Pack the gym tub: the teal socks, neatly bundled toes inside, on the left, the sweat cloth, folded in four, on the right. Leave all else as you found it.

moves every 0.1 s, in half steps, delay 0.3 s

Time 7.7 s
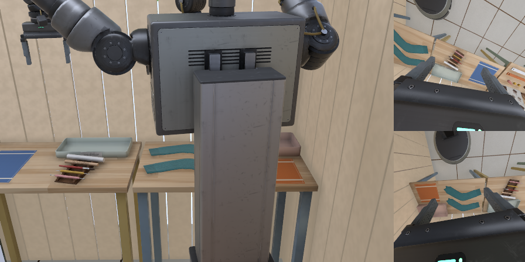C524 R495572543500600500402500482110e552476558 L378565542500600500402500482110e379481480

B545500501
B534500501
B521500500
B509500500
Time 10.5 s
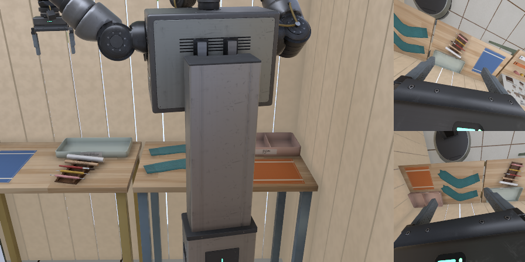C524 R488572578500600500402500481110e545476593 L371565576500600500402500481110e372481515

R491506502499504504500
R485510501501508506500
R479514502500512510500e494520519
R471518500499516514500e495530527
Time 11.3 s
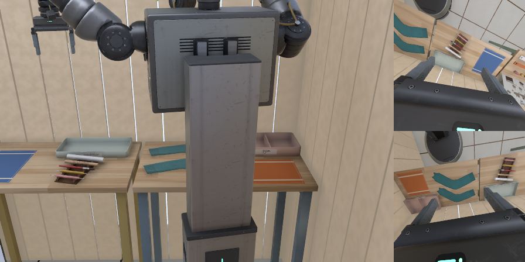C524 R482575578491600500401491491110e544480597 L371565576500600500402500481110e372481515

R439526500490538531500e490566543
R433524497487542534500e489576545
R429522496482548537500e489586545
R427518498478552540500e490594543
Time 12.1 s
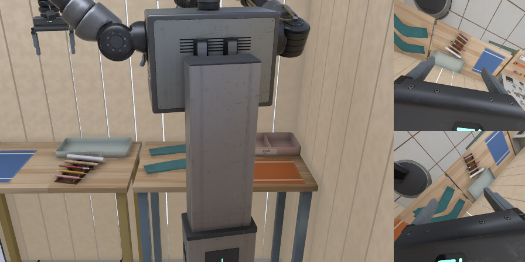C524 R457585578450587501424456548110e539507613 L371565576500600500402500481110e372482515

R444494515452570550500e491630515
R453484519444572554500e495636503
R463460523432574564500e507638497
R475428532418578576500e512640490
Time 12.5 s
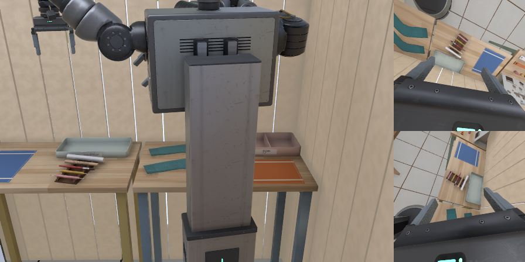C524 R443586580426567509471458586110e536530619 L371565576500600500402500481110e372482515

R497406555404582585500e524638482
R529412579397586590500e528640471
R560436601390590591500e530640463
R572478600381586587500e533630456
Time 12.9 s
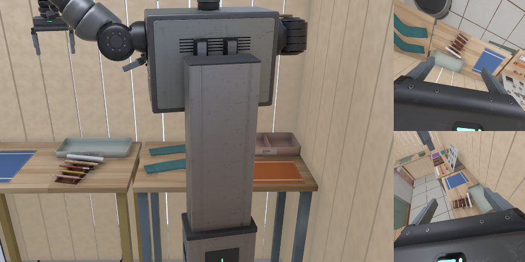C524 R436575586411537526531509595110e537557619 L371565576500600500402500481110e372481515

R565526584372576583500e537612454
R552562565368568582500e537592454
R550588559368568582500e540586453
R553602551372572579500e543580449
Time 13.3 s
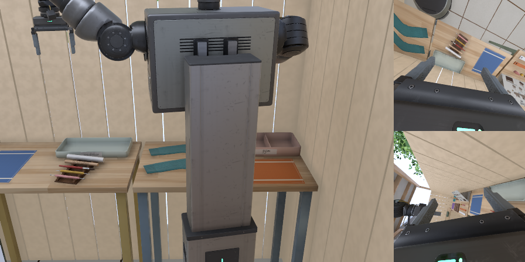C524 R447567605421519558540588526110e543585612 L371565576500600500402500481110e372481515

R561612543379576574500e545574446
R565618531388580570500
R569624522393586567500
R571626512403588560500e541556439
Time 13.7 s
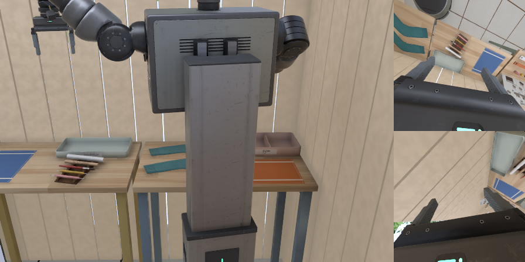C524 R457585617438539568477574436110e551605601 L371565576500600500402500481110e372482515

R574626498410588552500e542548441
R581624491418590543500e543546437
R592624489428586533500e545546427
R601614493446574518500e549540428
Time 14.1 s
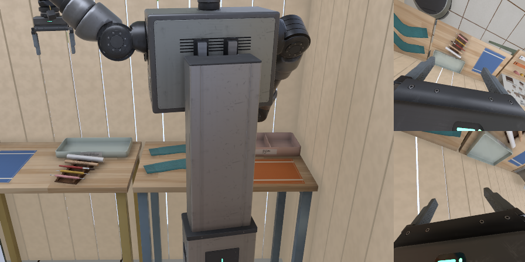C524 R471611620454564562418497443110e559619587 L371565576500600500402500481110e372481515

R605600494460560508500e550534432
R605590492467552502500e547528436
R596580486471546500500e542522441
R587570482476540497500e537514446
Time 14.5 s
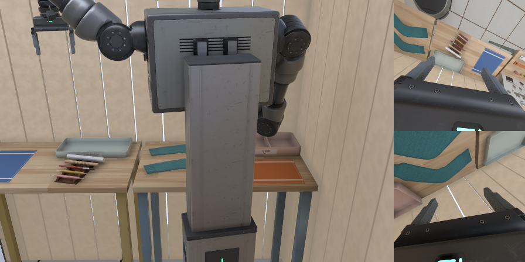C524 R490635618471582549407465504110e568629572 L371565576500600500402500481110e372481515

R579562481478536496500e534510454
R571552481482532497500e530508461
R558542483486526497500e525506468
R546530485490520498500e517504475
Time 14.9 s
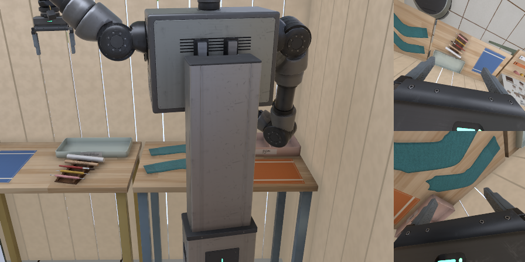C524 R510651615485591538414469540110e577634559 L371565576500600500402500481110e372481515

R533522488493514496500e514502482
R520514492494508497500
hold
R502500500
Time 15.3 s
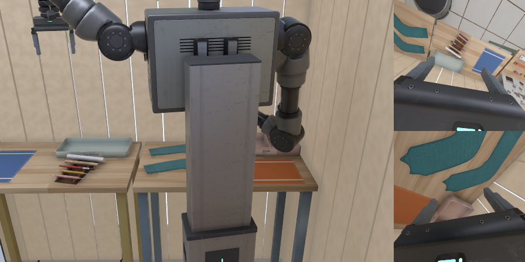C524 R521659612493595532422475557110e582635551 L371565576500600500402500481110e372481515

hold
hold
hold
L500502500
L496508499502502498500
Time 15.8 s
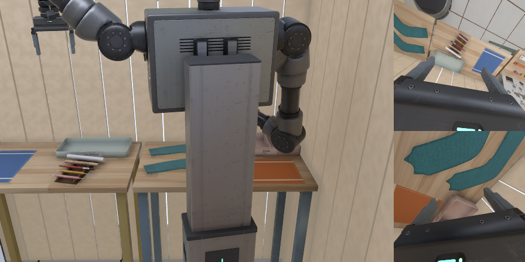C524 R523660612494595530423477559110e583635550 L371565576500600500402500481110e372481515

L494516501
L489524502505504497500
L487534502507506495500
L487540502507508495500e468542486
L485548503509508496500e464550485
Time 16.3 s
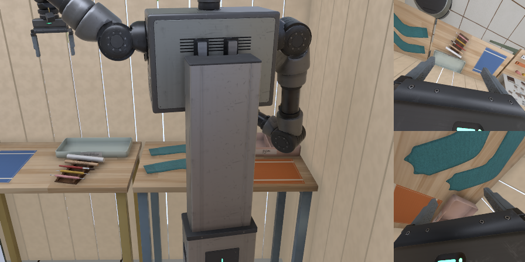C524 R523660612494595530423477559110e583635550 L370567577501600501402501482110e371483514

L485556505511510494500e461558482
L487562506513510494500e460564478
L489568506515510495500e460574476
L490572510519510496500e462582474
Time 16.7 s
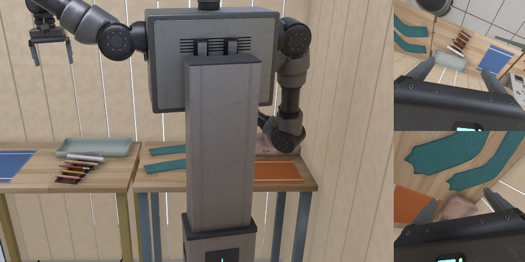C524 R523660612494595530423477559110e583635550 L367576577505600507401506488110e365491512

L493576515521512496500e463592470
L496578520525512499500e465600469
L499580526527510499500e469610470
L502578531530508502500
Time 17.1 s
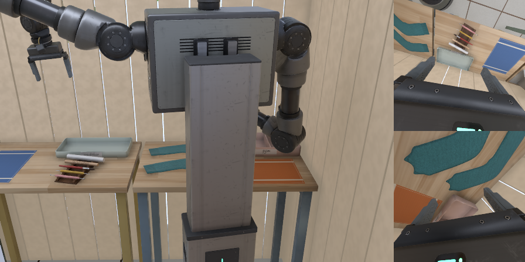C524 R523660611494595530423477559110e583635550 L365591579510598518401510496110e356505507

L505578536532506502500
L508574540534504505500
L512570543533500507500
L516568544533496509500e512646472
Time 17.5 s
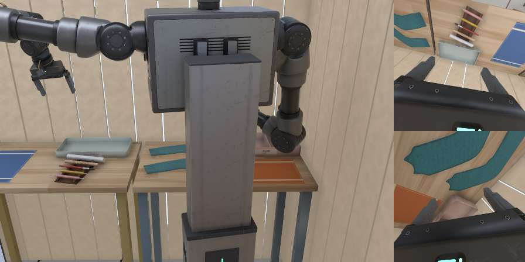C524 R523660612494595530423477559110e583635550 L365607584512593535401510506110e350527501

L520566543531494510500e523650476
L524564541529490510500e535650478
L527562538524488511500e546644485
L532560533520484510500e555638488
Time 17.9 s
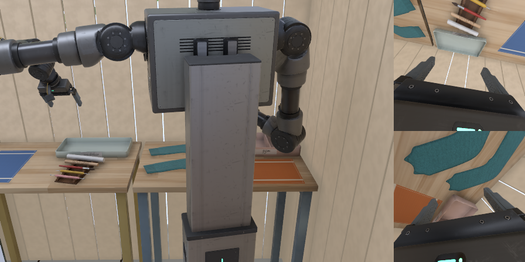C524 R523660611494595530423477559110e583635550 L367622593508583555400505507110e350553495

L537560528517482509500e567634493
L542558523513480509500e578630497
L548554517507480507500e587622501
L553552512503480507500e595614506
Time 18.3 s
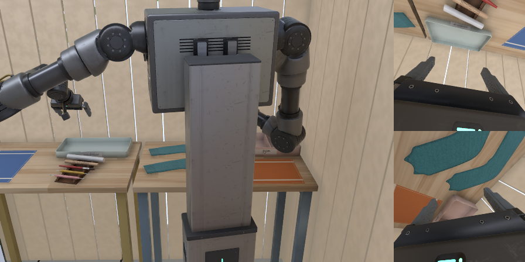C524 R523660611494595530423477559110e583635550 L373635600497573568400497498110e359582492

L558552507497480504500e602606510
L565550503494480501500e607598515
L569544499490482498500e609584517
L576542495486484497500e610574520
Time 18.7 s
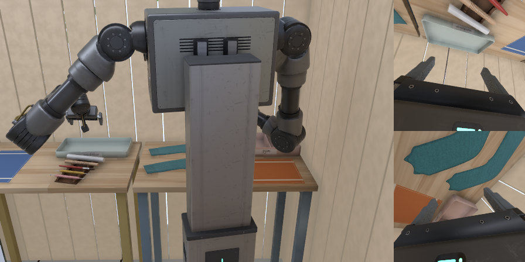C524 R523660612494595530423477559110e583635550 L383646603484570570401493484110e375607492

L579538493483486495500e611564524
L584534490481488492500e610554524
L584528490481490492500e604542522
L584524488482494490500e600534522
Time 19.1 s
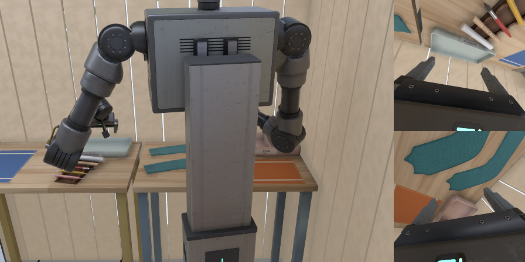C524 R523660612494595530423477559110e583635550 L397655603477576561404492473110e397625495

L584518486480496488500e597526525
L580510487482498488500e589518524
L578508487482500488500e581514522
L572504488484500489500
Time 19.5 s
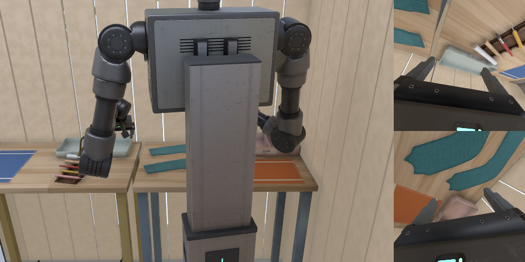C524 R523660612494595530423477559110e583636550 L414661601479584549405495469110e420635500

L565500490486502489500
L557500491488502489500
L549498491487502491500
L540498492489502492500
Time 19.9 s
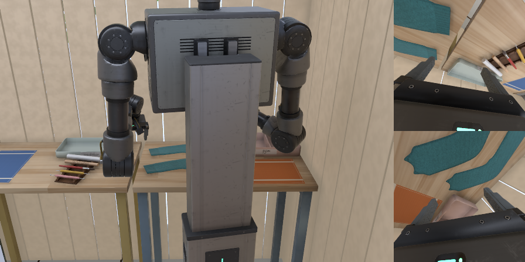C524 R523660612494595530423477559110e583635550 L430662598486591539405499469110e436638504

L532498494493502495500
L521498496497502495500
L511498498498502498500
hold
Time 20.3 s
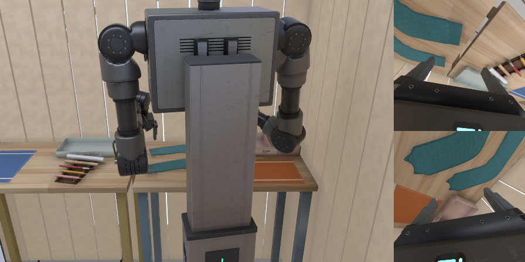C524 R523660612494595530423477559110e583635550 L440662596493595532405502470110e447638508

L502500498
hold
L500500500
R500500500500500500484 L500500502500500500483
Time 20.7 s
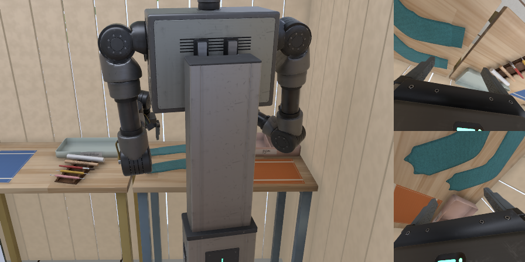C524 R523660612494595530423477559110e583635550 L442662596494595531404503471110e450638508

R505512505498500500500 L501510527
R512528511493500496468 L502524564498500498467
R515538515489500496500 L503534590497500495500
R517542520489502494478 L503536598497500495478
R517540520489502494500 L503536598499500496500
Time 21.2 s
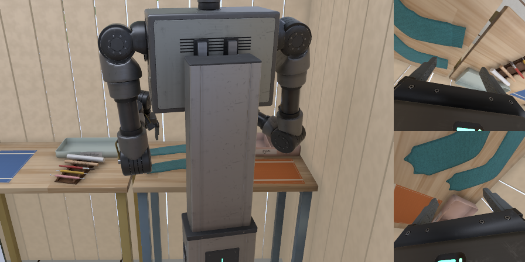C524 R523661612494595530423477559099e583636550 L442662597494595531404503471094e449638510

R517538518491500494483 L504534595501500496480
R517540516491500496500 L504536593499500496500
R519544516491500496494 L504538593499500496492
R514556513491502496500 L503554576501502496500
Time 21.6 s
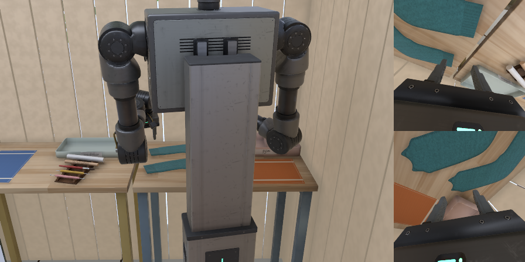C524 R526669615498598522423485562062e578636548 L443670617497596528404505471058e444636527

R508574510 L502572551
R505560505498500498500 L499560524500500498500
R502528498 L499528506
L502504500
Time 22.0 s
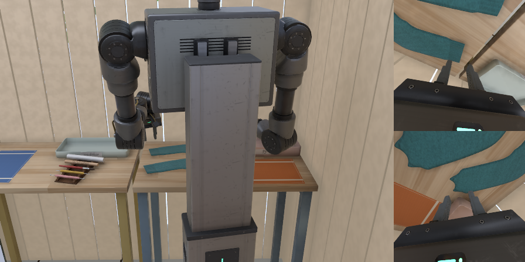C524 R530679619501599515423491563042e574636548 L443679635500596527405508471036e439631543

hold
hold
R500500502
hold
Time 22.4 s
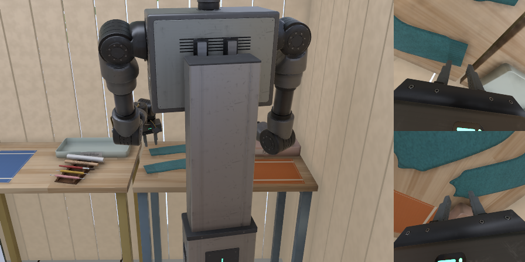C524 R530687619502599514422493563042e573637547 L443686638500596527405509471036e437629546

R500500502
R500500502
hold
hold
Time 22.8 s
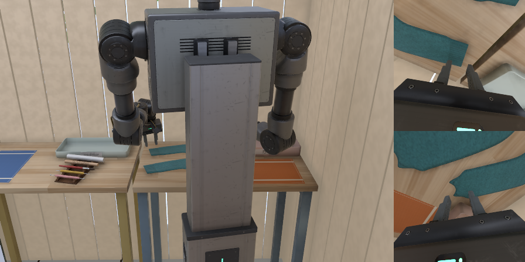C524 R530687619502599514422493563042e573637547 L443686638500596527405509471036e437629546

hold
R500524500 L502526500
R500548498 L502550502502502500500
R500552498498500500500 L500552502
R500540500 L500540502
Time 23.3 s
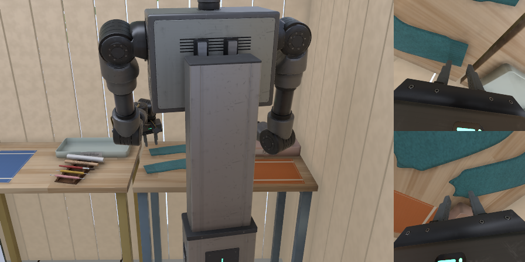C524 R530687620502599514422493563042e573637548 L444686638500596527405509471036e437629546

R500522500 L500522500
R500508500502500500486 L500506500500500500488
R495502505 L506504501
R490502508500500500472 L511504504500500500480
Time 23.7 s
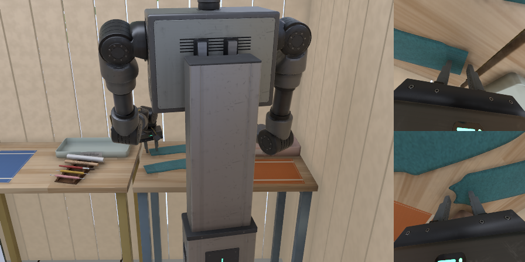C524 R530696619502599513422493563042e571637547 L444696638500596528404509472036e436629547

R485504513 L517504505
R487504514500500500472 L515504505500500500494
R486504511 L515504505500500500494
R488504510 L512506502
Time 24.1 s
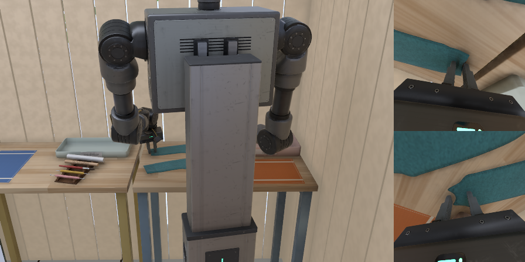C524 R529697620502599514422493563028e570637548 L445697639500596528404508472012e436628548

L510506502
hold
hold
R500498500 L502500500
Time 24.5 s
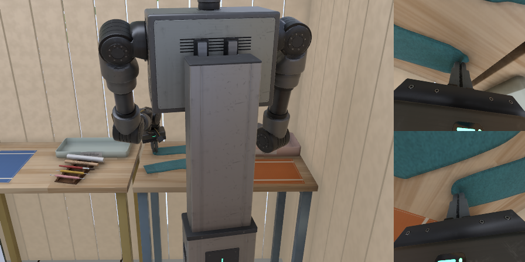C524 R527697622502599514422493563002e568636550 L448696639500596529404508472003e437628549

R500470500 L502470500
R500436500 L500436498498500500500
R499416494503500505500 L500416492497500504500
R501414486506500509500 L501414484496498507500
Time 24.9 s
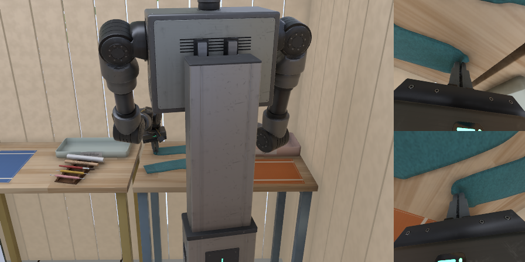C524 R526696623502599514422493563002e568636550 L448696640500596528404508472003e438628549

R501416474511498516500 L501416474495498515500
R502424470514498521500 L501428465492496521500
R500452478 L499456473493498515500
R500482492505500505500 L498482489
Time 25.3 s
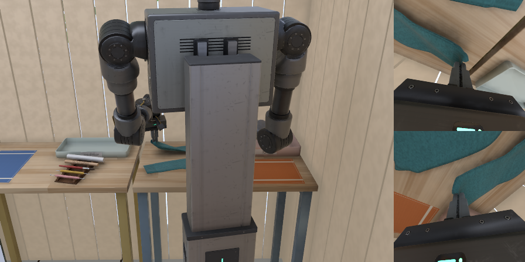C524 R526680621498598518423487562002e571636549 L448680638497596527404505472003e439629547

L498498498498500502500
L500502502
hold
hold
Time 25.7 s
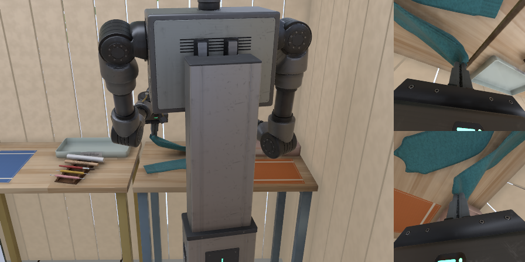C524 R526672617490597523424477561002e572637541 L448672633488596524405496471003e437629546

hold
R501500496
R501500496
hold
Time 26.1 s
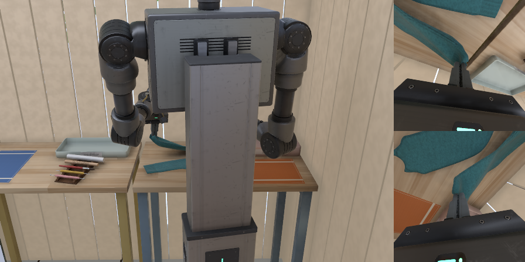C524 R526672617489597523424477560002e572637541 L448672633488597523405495471003e437629546

hold
hold
R504502470500496502500 L503502464500496500500
R509504443500494502500 L506504428500492498500
R512508427500492502500 L506506405503492496500
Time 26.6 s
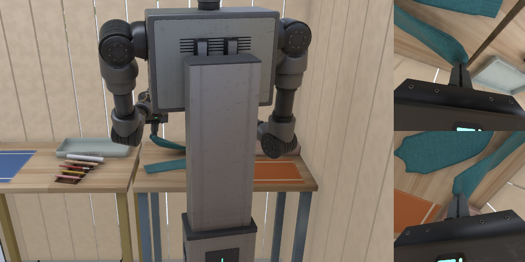C524 R526672617489597523424477561002e573638541 L448672633488597523405495471003e437629546

R510512427502492500500 L506510407503492496500
R507524434504494503500 L502524419503494496500
R503536444503496507500 L499536435503496496500
R499546451502496509500 L497548444503498496500
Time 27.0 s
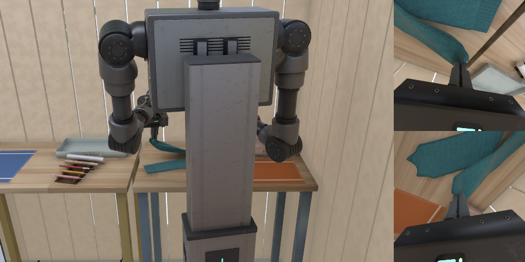C524 R528672608488597523422476558002e577638533 L449673622488597523406497467003e436633535

R495550452504498509500 L493550452505500497500
R496552456507500507500 L492554456505500497500
R496554458506500509500e480482423 L494554458505502495500
R498554461506498509500e475480428 L494556460505502495500
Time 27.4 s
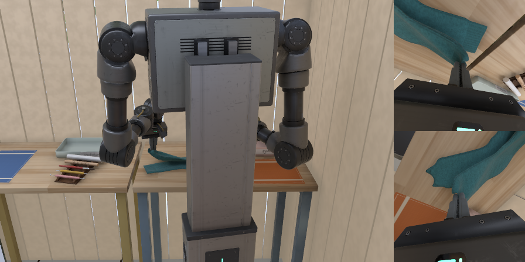C524 R529679596483596524421472554002e580637518 L449679607490596525407500464003e431636520

R498550461506498509515e478482435 L493552462507500497515e461494460
R501526472505500507500e494488458 L489530473504500499500e467494473
R507502485502500502533e504494480 L487506485500500498527e491498482
R507490497495500495500 L490492498499500496500
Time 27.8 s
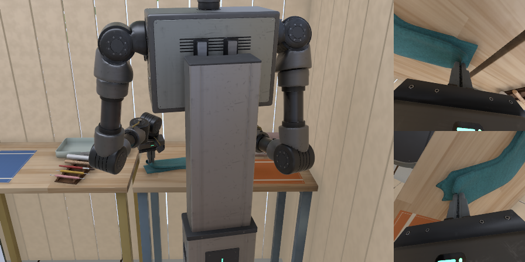C524 R528690587477593528422465553002e577633503 L448690599493596529407504465003e426636509

R506492503490500488535 L495490505497502493516
R500494508485500485500 L498490510494502491500
R500496510481502480524 L498490508492502488508
R498496512478502477500 L498490510490502488500
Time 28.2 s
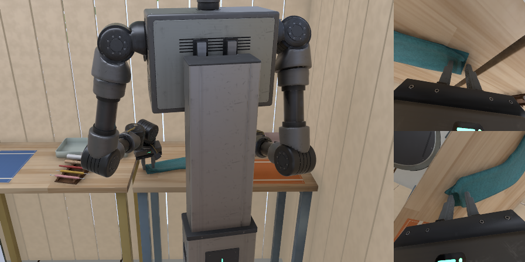C524 R529693583476593528423464552033e577632499 L445693595495595530407506464030e423636505

R502500511480500478500 L499496506492502488500
R500518508487500485500 L499516504495500493500
R500534502 L498536500
R496528497 L496528497
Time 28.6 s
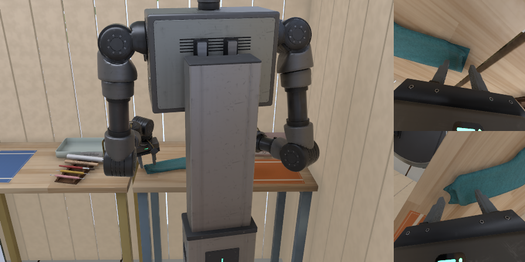C524 R529692585489598517420481556071e585636518 L445691596503597526407512466047e440638506

L498512498500500500500
hold
hold
R493504507500500500482 L506504501500500500488
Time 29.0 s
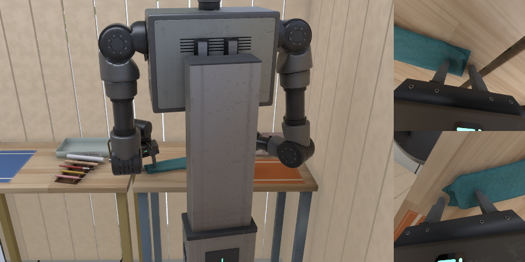C524 R529696586495599511419490557071e583637524 L445696597506597524407514466046e442638508

R486504511500500500464 L511504504500500498477
R481504515 L515504505
R481504515502500502460 L517504509500500498484
R481504515502500502472 L515504507500500500500
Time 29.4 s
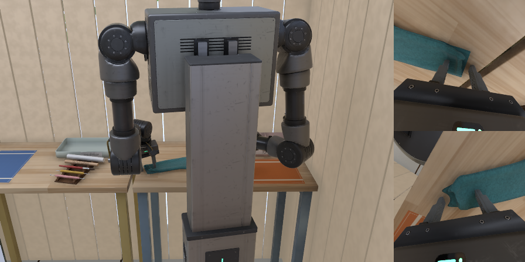C524 R528696586496599511419490557072e583637524 L445696597505597523407513465043e442638508

R478504516502500502490 L513504505500500500494
R481504513500500500491 L511504504500500500494
R483504513500500500491 L511506504
R490504508500500500490 L509506504
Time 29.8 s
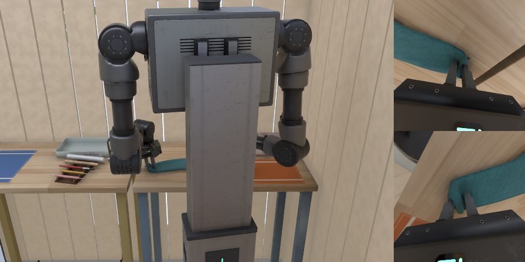C524 R525697589495599511418490557019e580637527 L448696598506597523407514466013e441638509

R495504503500500500493
hold
R500500502502498500494
R489470506506490503500
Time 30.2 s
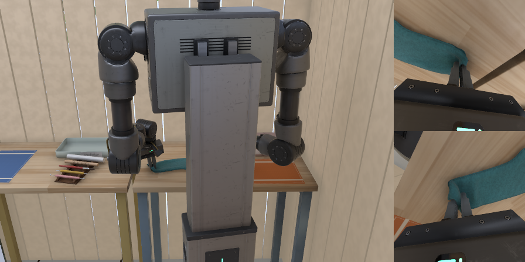C524 R521697591495599511419489557009e577638529 L450696599506597524407514465005e441638510

R475438513511480506500
R457422522518472510500
R442428525520468512500
R428442533522466512490
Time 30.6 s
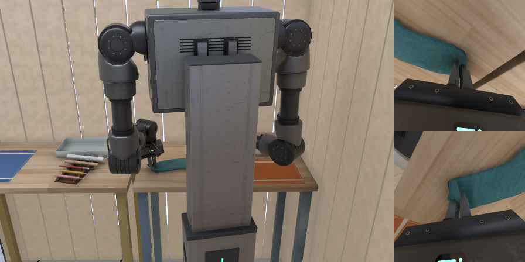C524 R520695591493599513417488555005e578638530 L450696599506597524407514466005e441638510

R418460535522464514500
R413486538522466512500
R415512536518470512500
R428532533515478509500
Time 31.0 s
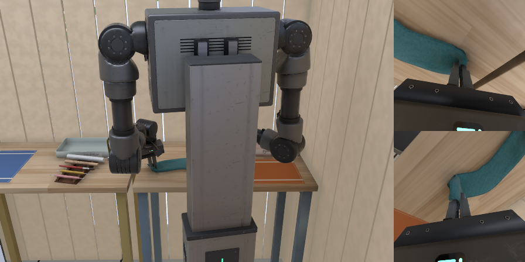C524 R509681596482596523409475534005e578638535 L450696599506597524407514466005e441638510

R442548523509484508500
R455558520
R467558514502498502510
R477534512502500500500
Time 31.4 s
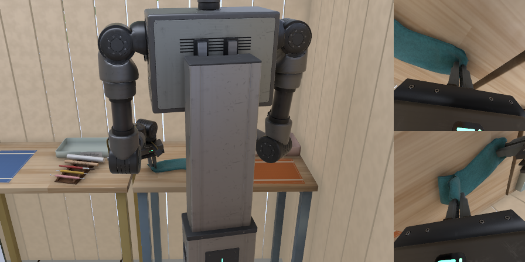C524 R493681604470590530407465511005e566638534 L450696599506597524407514466005e441638510

R484506507502500500523
R487490506
R489490506
R493494505
